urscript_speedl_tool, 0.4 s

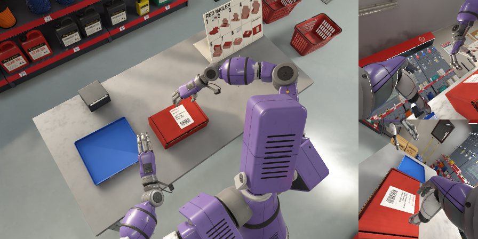R 91 1086 617, -7 100 0, -95 -6 -32, 67, tips 14 6 125, 21 88 126, 4 88 125, -12 89 122. L -76 1043 373, -18 52 83, 11 85 -51, 96, tips 15 12 123, 21 -105 124, 4 -107 125, -12 -107 121. Base. Camera 1235, 5 90 43, 100 -6 0

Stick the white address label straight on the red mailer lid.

speedl(in_tool([0.007, -0.142, -0.090, -0.31, -0.10, 0.38]), a=5) # right
rq_move(0) # right
set_thumb([0.002, -0.031, -0.004]) # right
set_index([0.000, 0.030, -0.004]) # right
set_middle([0.000, 0.032, 0.000]) # right
set_ring([0.000, 0.031, 0.001]) # right
speedl(in_tool([0.000, 0.000, 0.000, 0.00, 0.00, 0.00]), a=5) # left
rq_move(0) # left
set_thumb([0.000, 0.000, 0.000]) # left
set_index([0.000, 0.000, 0.000]) # left
set_middle([0.000, 0.000, 0.000]) # left
set_ring([0.000, 0.000, 0.000]) # left
set_base([0.000, 0.000, 0.000])
